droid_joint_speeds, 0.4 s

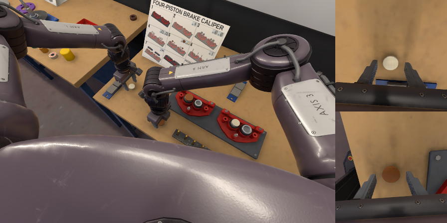R joints 85 -7 -114 87 -67 -4 117, 354 93 33, 0 0 -100, 92 -38 0, 63. L joints 94 41 -126 80 -57 8 18, 528 295 33, 0 0 -100, -92 38 0, 57. Torso joints 825. Base. Camera 117 14 654, 42 8 -90, 19 -98 0

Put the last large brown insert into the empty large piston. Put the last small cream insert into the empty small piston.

[-0.05, -0.03, -0.04, -0.07, 0.03, -0.02, -0.04, 0.71, -0.06, -0.04, 0.00, -0.06, 0.04, -0.02, -0.01, 0.77, 0.000, 0.000, 0.000, 0.000]
